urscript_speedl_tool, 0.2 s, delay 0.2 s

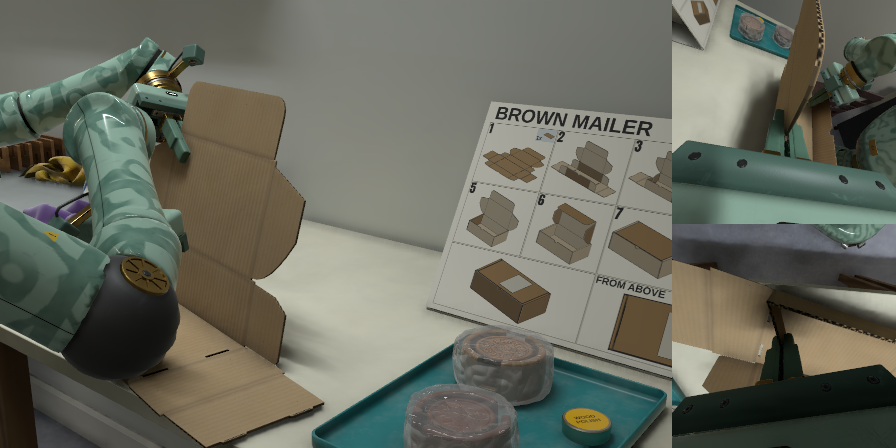R -212 352 837, 11 99 8, -92 7 38, 2. L -206 218 1087, 41 48 -77, -77 -27 -58, 3. Base. Camera 1196, 0 28 96, 100 0 0

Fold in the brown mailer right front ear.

speedl(in_tool([-0.002, 0.036, 0.003, -0.02, 0.00, -0.63]), a=5) # right
rq_move(255) # right
speedl(in_tool([0.000, 0.000, 0.000, 0.00, 0.00, 0.00]), a=5) # left
rq_move(255) # left
set_base([0.000, 0.000, 0.00])
